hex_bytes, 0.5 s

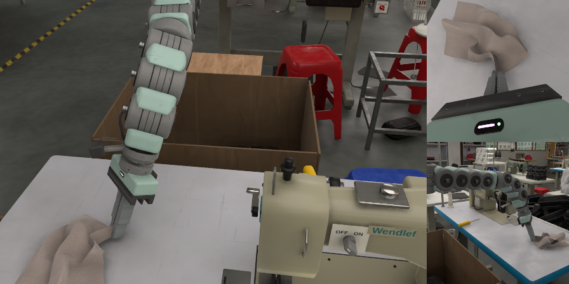R -194 625 626, -32 92 -21, -56 0 83, 2. Base. Camera 641, 0 55 83, 100 0 0

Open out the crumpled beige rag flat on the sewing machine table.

59768B51A800800800FFF800800800
